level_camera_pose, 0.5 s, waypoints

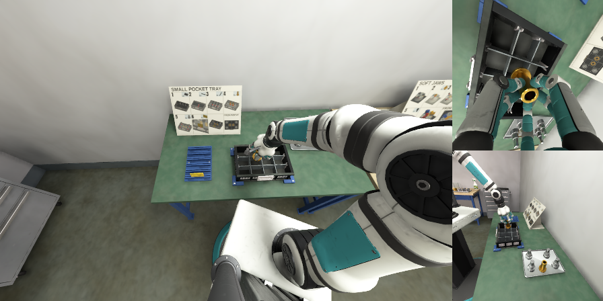R 167 645 401, -8 96 28, 48 -21 85, 26, tips 0 -21 147, 20 -7 146, 13 18 146, -12 16 146, -20 -7 146. Base. Camera 799, 0 85 53, 100 0 0
R542661350492596528548479585026t500500500i500500500m500500500r500500500l500500500 B500500500

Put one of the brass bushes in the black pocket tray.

R542669350489596527549482585011t500517491i477511486m490479488r513481486l522508487
